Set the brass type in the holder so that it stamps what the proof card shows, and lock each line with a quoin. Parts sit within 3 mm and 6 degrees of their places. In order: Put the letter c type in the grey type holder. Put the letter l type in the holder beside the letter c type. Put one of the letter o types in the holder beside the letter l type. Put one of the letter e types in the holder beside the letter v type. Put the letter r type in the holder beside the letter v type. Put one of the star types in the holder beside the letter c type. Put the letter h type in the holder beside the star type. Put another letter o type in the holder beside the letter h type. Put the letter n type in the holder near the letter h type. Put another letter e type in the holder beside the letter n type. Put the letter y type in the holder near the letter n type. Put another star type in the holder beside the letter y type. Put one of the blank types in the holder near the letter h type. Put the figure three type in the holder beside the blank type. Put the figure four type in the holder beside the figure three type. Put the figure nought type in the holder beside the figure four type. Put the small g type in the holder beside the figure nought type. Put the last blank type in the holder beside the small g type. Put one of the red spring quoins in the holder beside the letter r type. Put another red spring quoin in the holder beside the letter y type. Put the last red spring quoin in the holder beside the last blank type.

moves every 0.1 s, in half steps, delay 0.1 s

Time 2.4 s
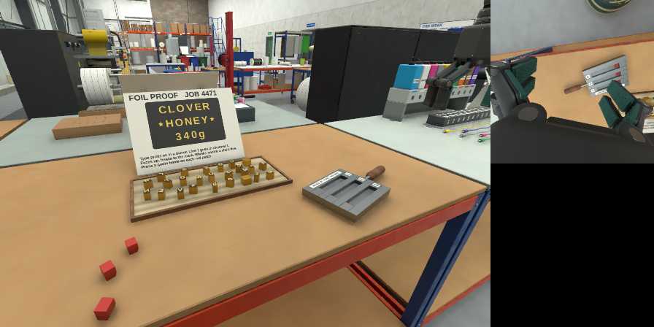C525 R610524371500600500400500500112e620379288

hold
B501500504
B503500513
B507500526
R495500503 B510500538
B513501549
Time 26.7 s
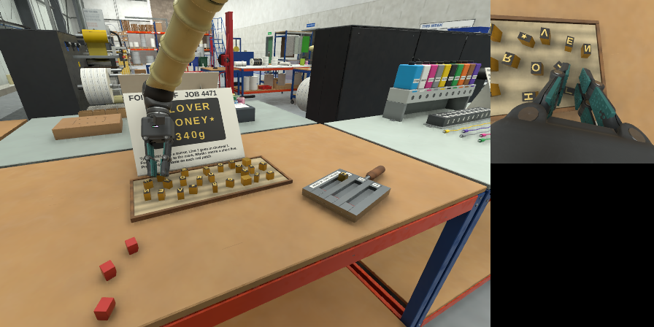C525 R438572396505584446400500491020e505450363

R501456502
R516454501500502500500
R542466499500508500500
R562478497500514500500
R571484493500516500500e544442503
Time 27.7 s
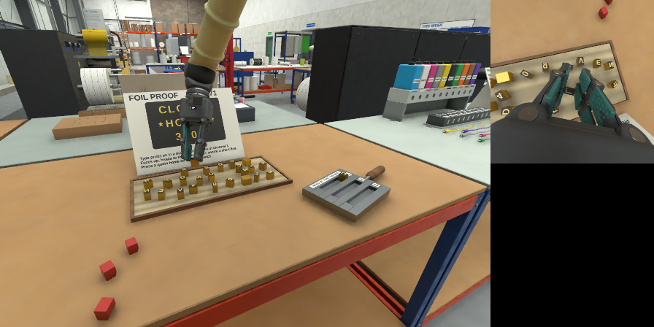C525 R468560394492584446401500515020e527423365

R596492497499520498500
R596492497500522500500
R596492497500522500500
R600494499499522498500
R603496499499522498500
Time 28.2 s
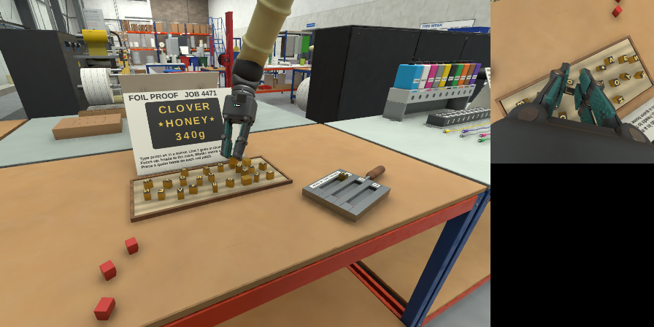C525 R496558394481584449406500535020e548412367

R603498499499522498500
R602500498500522497500e568474502
R599504497502522499500
R599504497500522500500
R599506497499522498500
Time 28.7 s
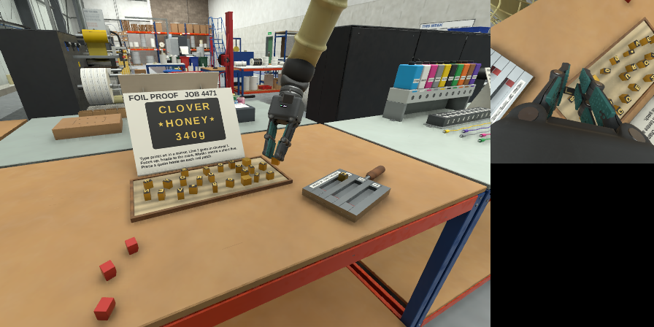C525 R523559393470584454416500555020e570406369

R595508498499522498500
R589510497502520499500
R585508498502518499500
R582508497499518498500
R579510497499518498500
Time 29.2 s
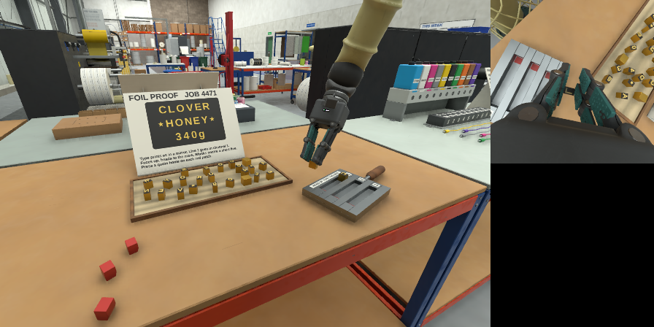C525 R548561393462584461429500570020e590404369

R574512496502516499500
R569514497502514499500
R550520498499510498500
R522528499
R503526500
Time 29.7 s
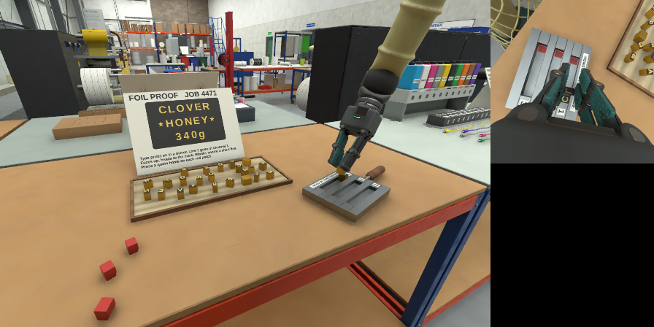C525 R563566393458584465437501577020e602405369

hold
hold
hold
hold
hold
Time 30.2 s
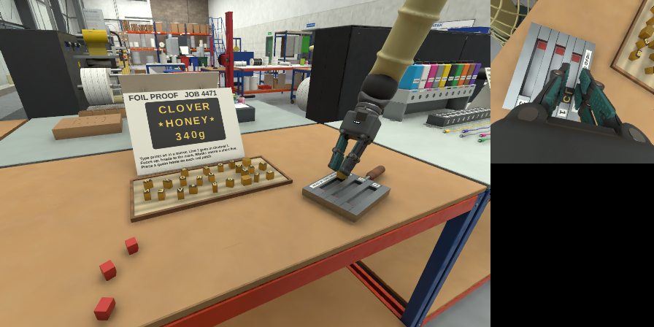C525 R563568393458584465437501577020e602408371

R499504498
R500508497
R499508498
R498508501
R500508500
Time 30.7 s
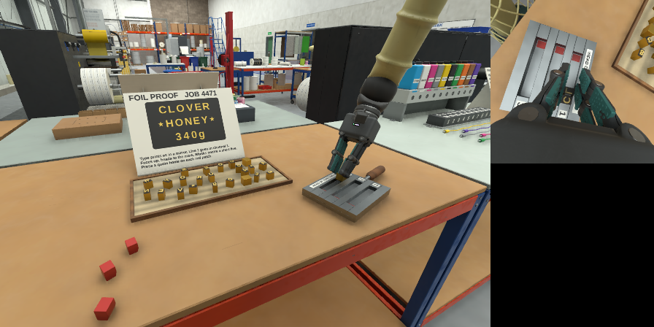C525 R563570393458584465437501577020e602409372

R502506499
R500504500
hold
R499502498
R499502498
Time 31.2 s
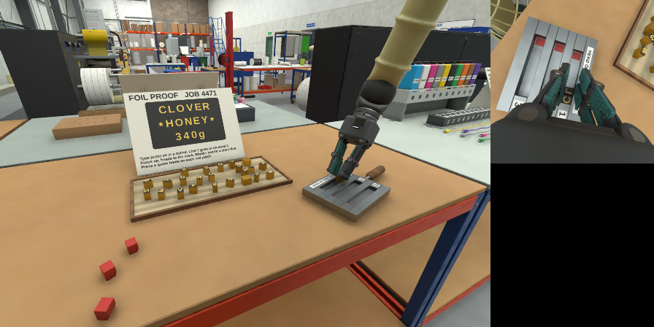C525 R563572393458584465437501577020e603411373

R500502500
R500502500
hold
hold
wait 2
R502498499
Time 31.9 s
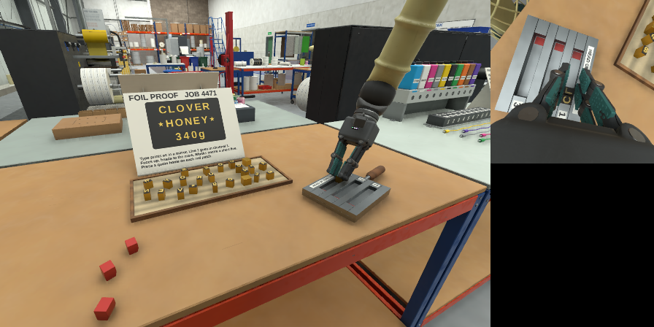C525 R563572393458584465437501577020e603411373

hold
hold
R502500499
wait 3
R499498498500500500515
R499498498500500500507
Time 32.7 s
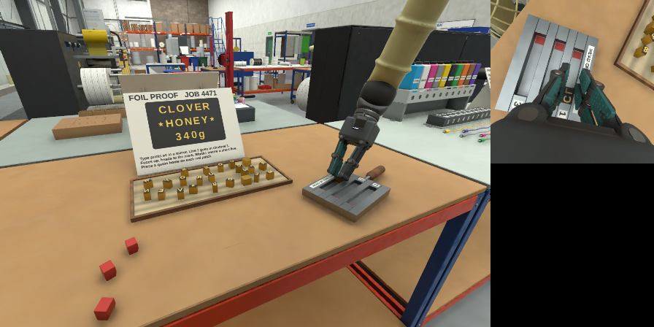C525 R564572393458584465437500577020e603411373

hold
R500500500
R500496500
R500490500
R499478498
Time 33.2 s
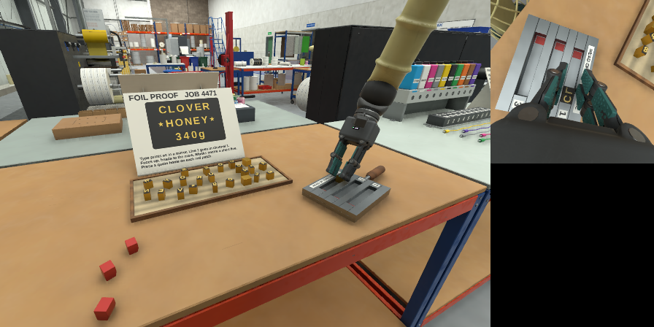C525 R564572393458584465437501577027e603410373

R499464498
R499466498
R499484498
hold
hold
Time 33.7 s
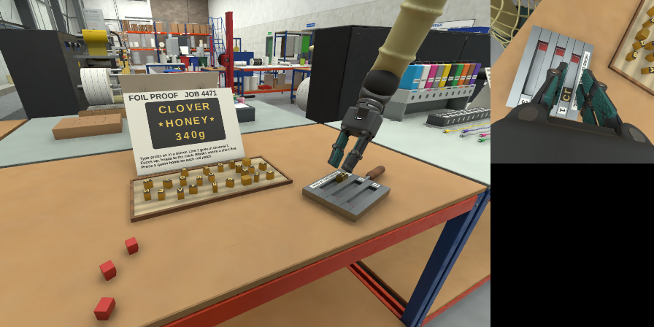C525 R564565393458584465437500577027e603406369

hold
R474488504500504500500
R447480512500508500500
R431480518502510499500
R427484518500510500500
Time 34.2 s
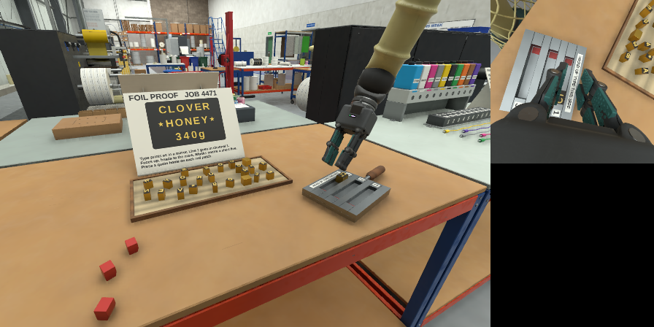C525 R556563395457584467440501580027e597404369

R425486520500510500500
R424486521500512500500
R418490523500512500500e451500501
R413492523501512502500
R410496523501512502500
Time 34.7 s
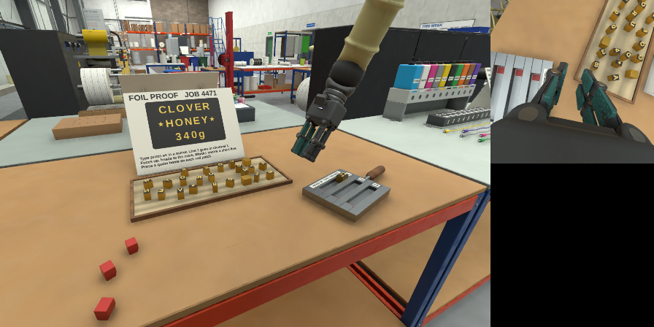C525 R535560401454584471448501585027e584404369

R409498521501514502500
R409500521501514502500
R409502521500514500500
R409506524500512500500
R411510527501512502500
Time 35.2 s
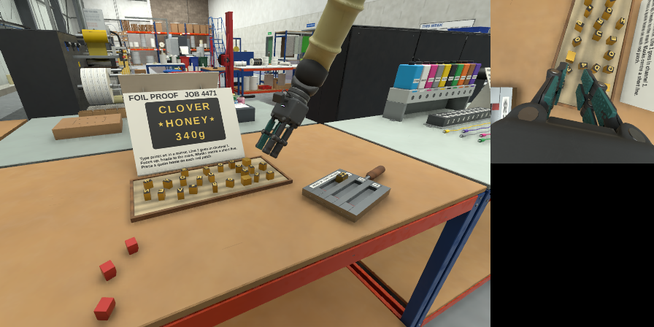C525 R512560407451584476458501591027e572407370

R416510527501514502500
R420510523501512502500
R422512519501512502500
R426514517503512500500
R432516515503510500500
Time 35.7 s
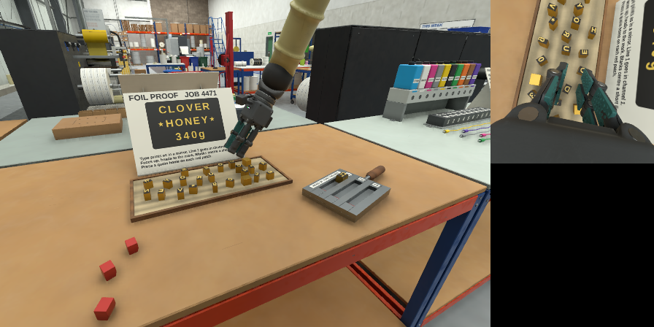C525 R487563414449584482469501595027e555414372

R445516516501508502500
R469518508e474522504
R491518504500502500500
R500512500
hold
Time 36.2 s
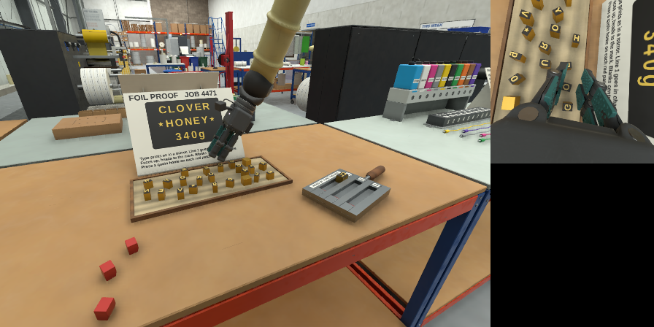C525 R477568416448584485473501596027e548419372

hold
hold
R498504494500504500500
R497510490500508500500
R497516492500506500500
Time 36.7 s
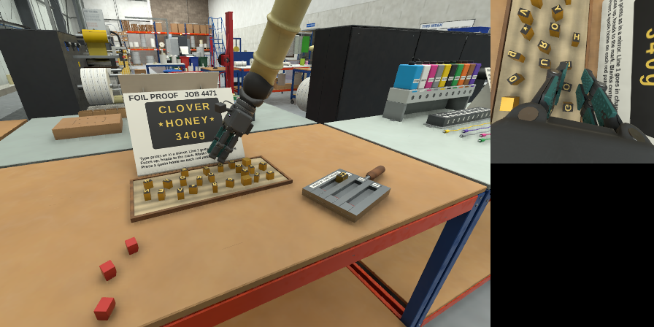C525 R477569415448584486475501597027e549419373

R498518497
R499516498
R499512498
R500508497
hold
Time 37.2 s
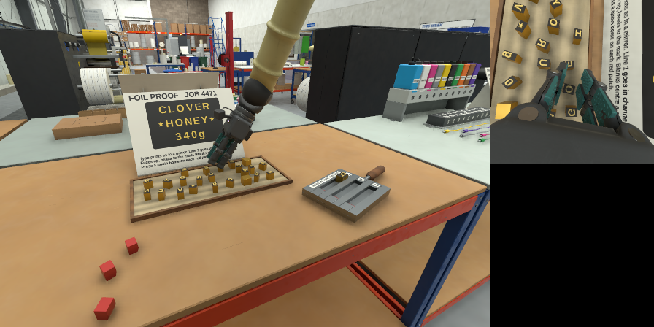C525 R477573415447584487477501597027e549422375

R500500500
hold
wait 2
R500500500500502500486
hold
hold
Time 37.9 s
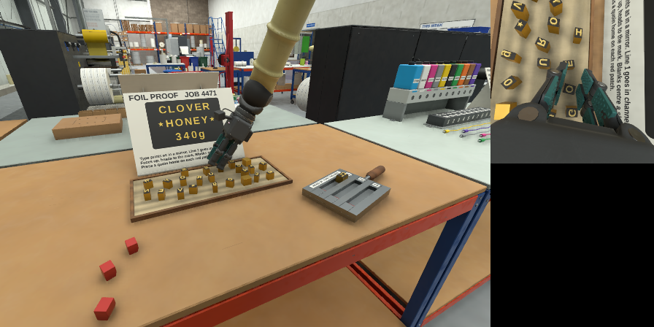C525 R477574415447584487478501598020e549422375

hold
R499492498
R499482498
R502468499500500500490
R502454499
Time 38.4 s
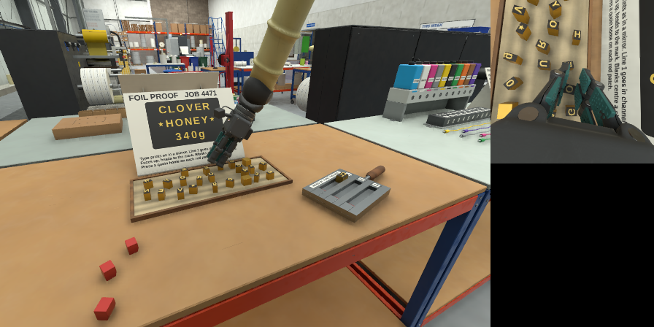C525 R477570415447584487478501598020e549419373

R514452495500496500500
R538464487500492500500
R561476483500490500500
R573480482500488500500
R580482477500486500500
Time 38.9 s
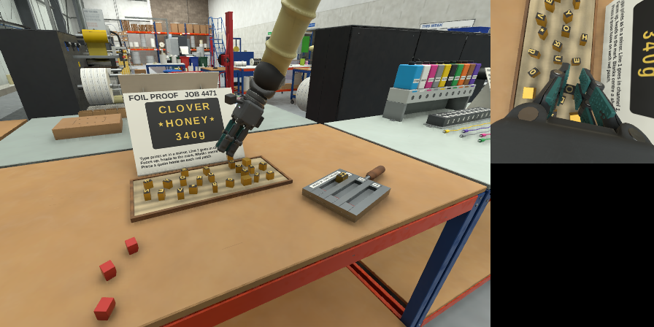C525 R489561411448584484471500596020e558411370

R584484473500486500500
R590488471499486498500
R596490472499484498500
R599494473499484498500
R600498472499484498500
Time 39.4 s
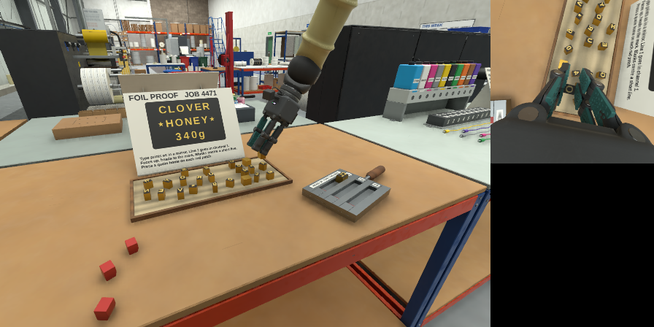C525 R514558404450584478459500591020e576404368

R598500471499484498500
R595504471499484498500
R592506470499484498500
R592508473500484500500
R592512473500484500500
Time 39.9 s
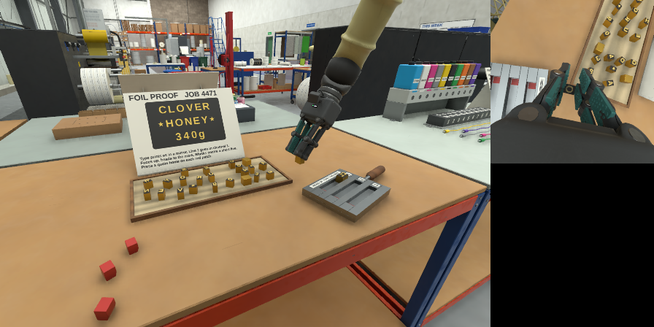C525 R537559397454584471448500585020e588402367

R586514472499486498500
R577516476499488498500
R569520479499488498500
R551524485499490498500
R524530492
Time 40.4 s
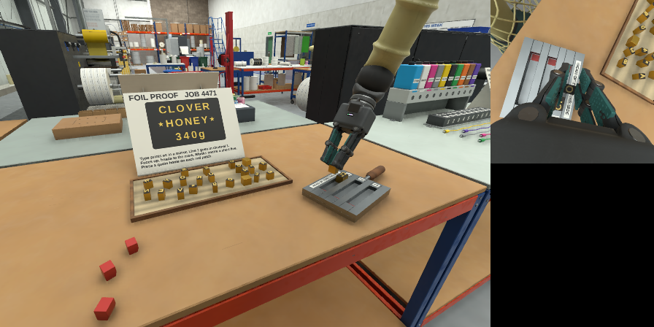C525 R560564391457583465437500578020e602405368

R506526498
R499512498
hold
R499498498
hold
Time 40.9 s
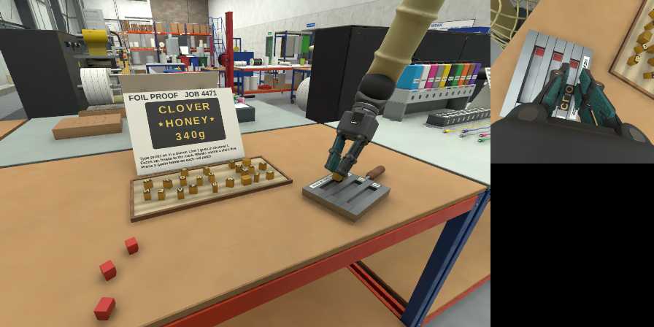C525 R560568390458584465437501578020e602407370

R500502500
R503506500
R503508500
R503510500
R500510500
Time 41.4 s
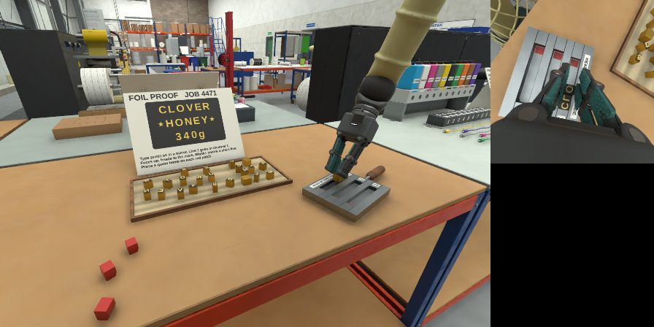C525 R561569391458584465437501578020e602409371

R499510498
R500508500
R502504499
R502502499
R500502497
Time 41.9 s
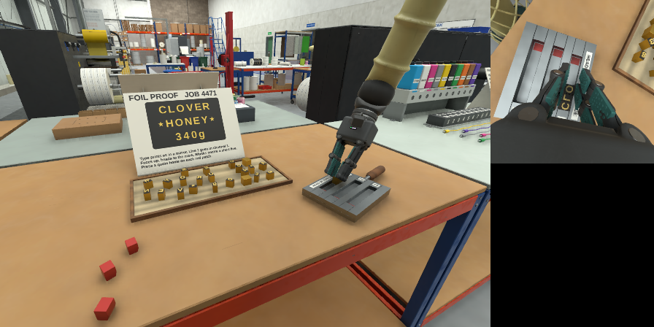C525 R561572391458584465437501578020e603411372

R500502497
R500502497
hold
R499498498500500500500
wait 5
R500500497500500500514
R500500497500498500507
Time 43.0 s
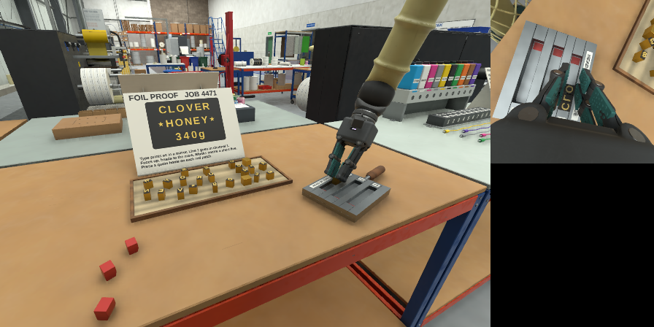C525 R561572391458584465437500578020e603411373

hold
hold
R500498500
R500494500
R500488500
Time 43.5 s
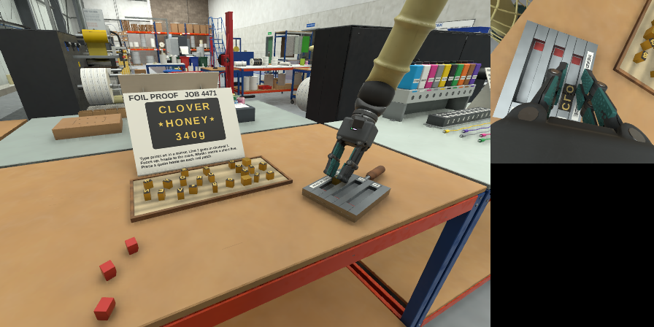C525 R561572391458584465436500577027e603411372

R499474498
R500462497
R500472497
R499488498
hold
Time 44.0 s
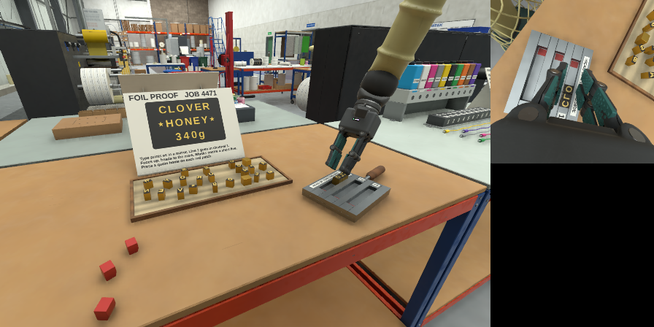C525 R561565391458584465436500577027e602406369

hold
R471492494500504500500
R441482491502508499500
R426480490502508499500
R422482488500508500500
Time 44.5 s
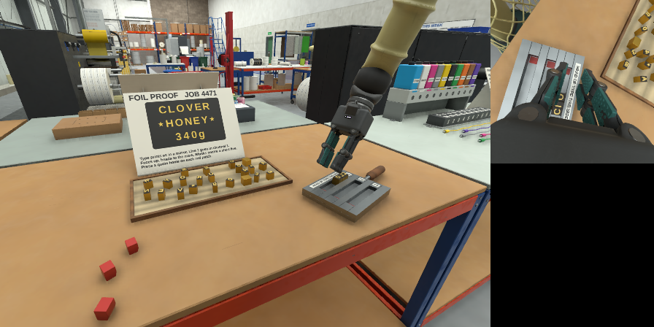C525 R551563390457584467440500580027e597403367

R419484487500510500500
R414486491500510500500
R409486490500510500500
R403488489501512502500
R400490488501512502500
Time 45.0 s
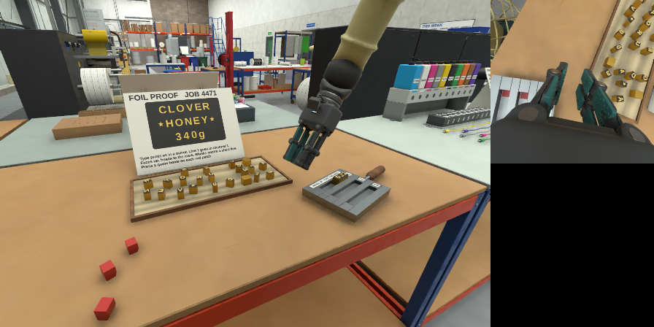C525 R527559387455584471448501585027e585401366

R399494487498512501500
R396498486498512501500
R395500488501512502500
R396502489501512502500
R398502492501512502500
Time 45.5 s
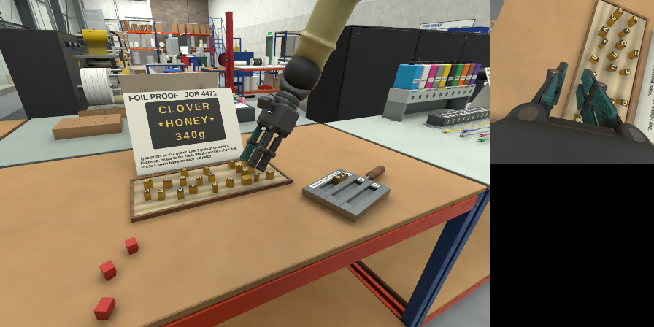C525 R499559383452584476457501590027e569402366

R401506490501512502500
R402508487501512502500
R405510485501512502500
R407510488501512502500
R413512489501510502500
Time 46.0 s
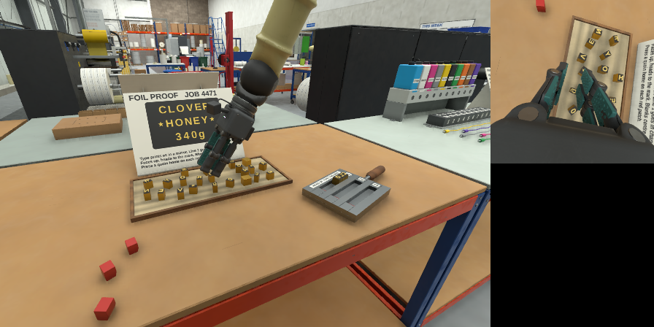C525 R472562380450584482467501594027e553407366

R419512490501508502500
R427514491501508502500
R436516494501508502500
R463518497
R488516501
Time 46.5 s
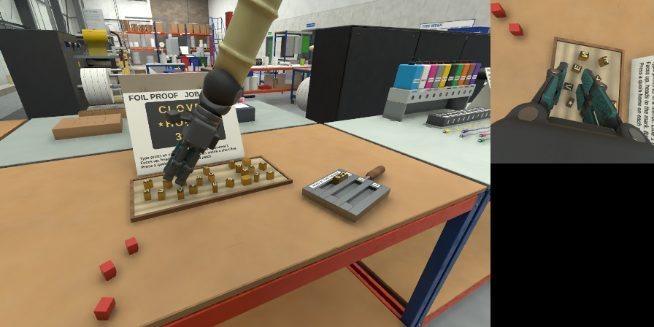C525 R455566377448584485473501596027e542412365

R503510500
R503502500
R500498500500502500500
hold
R500500500
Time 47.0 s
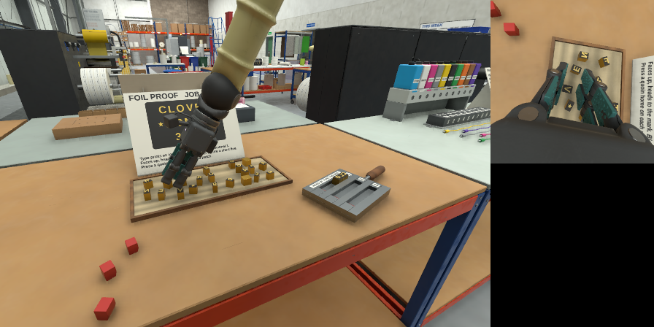C525 R455567377448584485474501597027e543415367

R499506498
R498514497
R496520498
R497524500
R499522498
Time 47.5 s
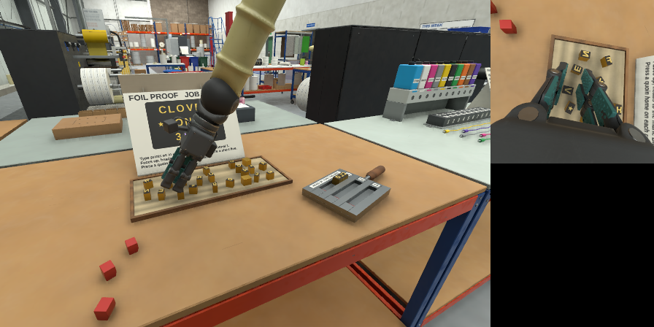C525 R454571377448584485474501597027e542417369

R500516500
R500510500
hold
hold
hold
R500500500500500500486
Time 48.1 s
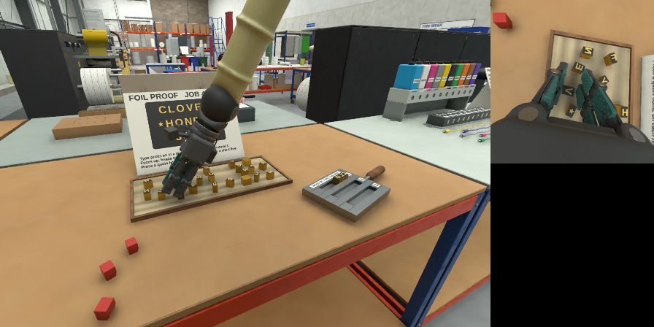C525 R454574377448584485474500597027e543421372

hold
hold
hold
R502494499
R502484499
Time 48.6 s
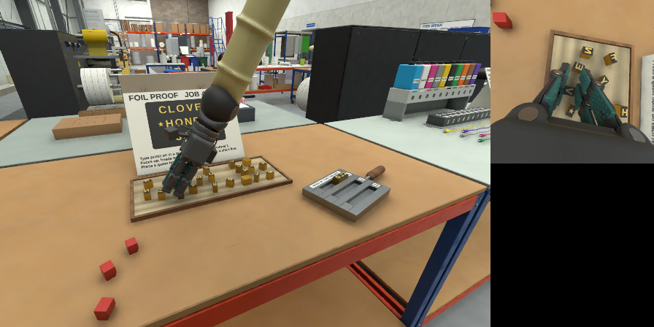C525 R454574377448584485474500597020e543421372

R499470498500500500490
R500458497
R514456499500498500500
R541466502500494500500
R562476507500492500500e536470491
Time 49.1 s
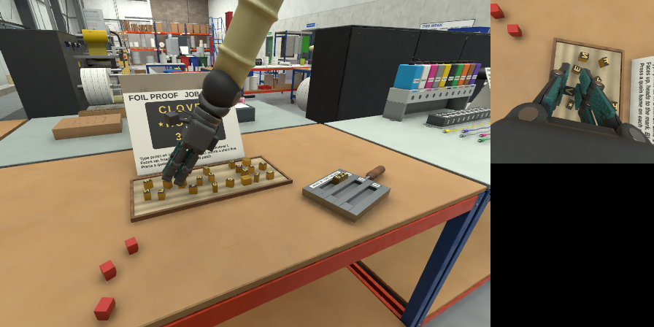C525 R458564377448584485472500596020e546412366

R572482507498492501500
R576482509500492500500
R579484507499490498500
R586486507499488498500
R590488509499488498500
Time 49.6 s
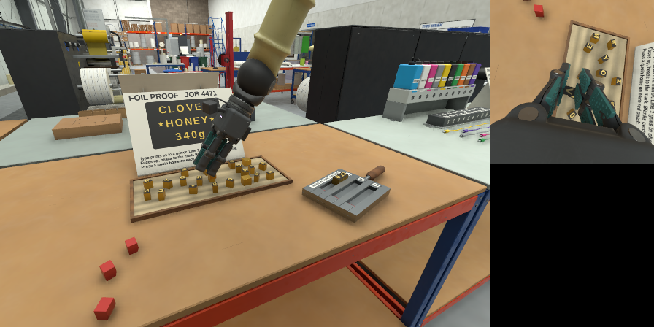C525 R480560379449584480464500593020e560405366

R594492511499490498500
R595494508502488499500
R595494508502488499500
R597494508499488498500
R600496509499488498500
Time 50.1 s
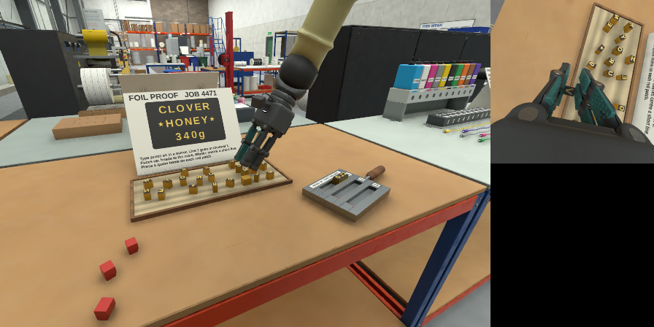C525 R506558382451584475454500589020e576401365

R600502509499488498500
R597504508499488498500e538494497
R593506509500488497500
R590508509502488499500
R589508507500488500500
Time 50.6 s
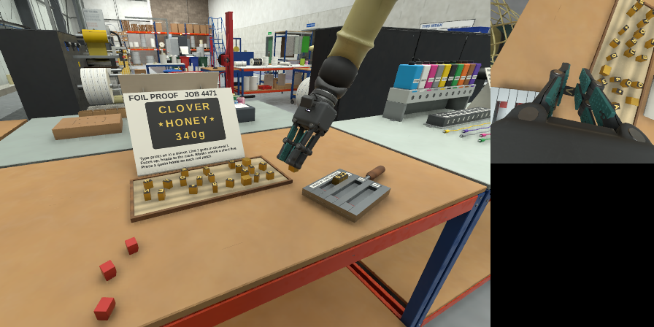C525 R532559384454584470445500584020e590400365

R586510507499490498500
R579514510500490497500
R569514509500490497500
R565514507502492499500
R548520505500494500500
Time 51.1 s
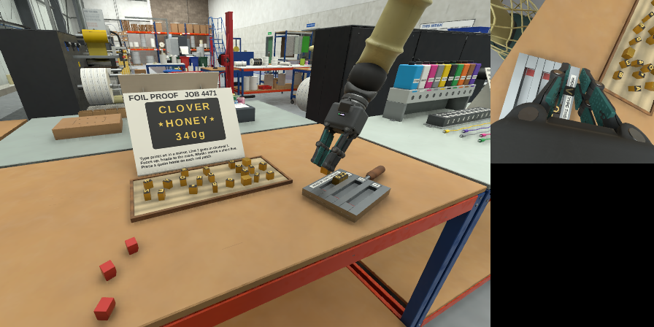C525 R553562387457584466438500578020e599402366

R523530501
R506530501
hold
R497500500
R499496498502500499500
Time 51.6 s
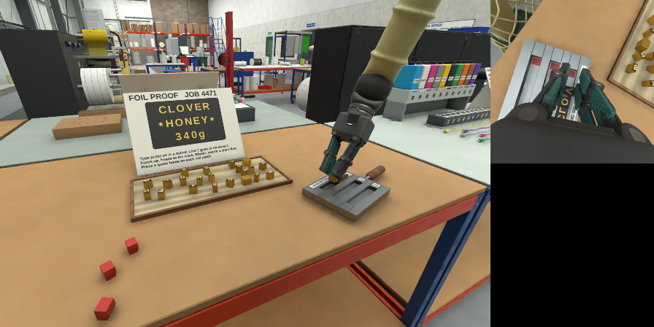C525 R556567387458584465437501578020e601406370

R499498498
R500502500
R504506502
R507506503
R507506503
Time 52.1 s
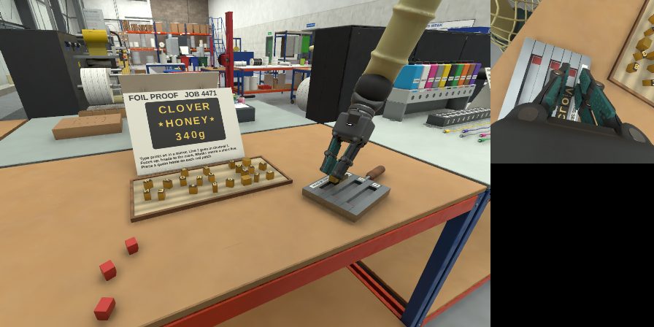C525 R557568387458584465437501578020e601407370

R503508500
R499510498
R499510498
R503508500
R499498498
